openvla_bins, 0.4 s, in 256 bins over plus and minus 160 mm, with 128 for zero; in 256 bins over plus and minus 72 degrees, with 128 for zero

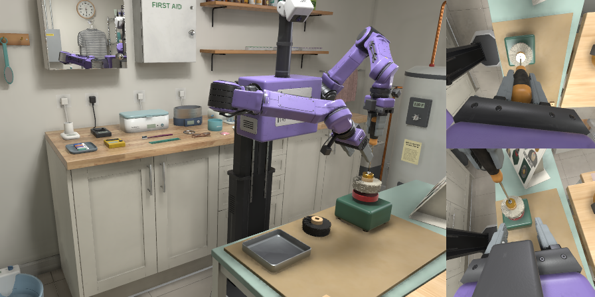R 453 19 1188, 57 58 59, 56 25 -79, 60. L 537 -61 1268, -2 96 29, 33 28 -90, 30. Base. Camera 657, 2 -96 -29

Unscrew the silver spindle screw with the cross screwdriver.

128 128 128 128 128 128 163 128 127 128 128 128 128 57 128 128 128
